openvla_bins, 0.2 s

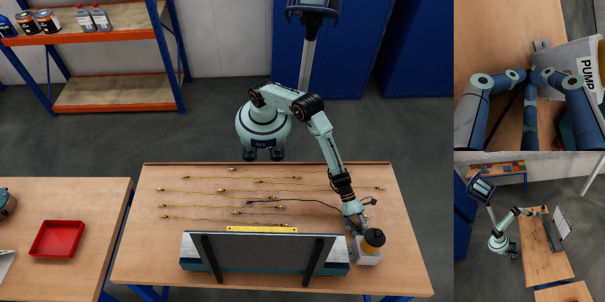R 580 352 1301, 34 93 -11, -76 20 -61, 8, tips 0 -13 146, 8 5 143, -11 8 146. Base. Camera 1310, -10 -62 -78

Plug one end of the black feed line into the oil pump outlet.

128 122 125 128 128 128 0 128 128 128 128 128 128 128 128 128 128 128 128
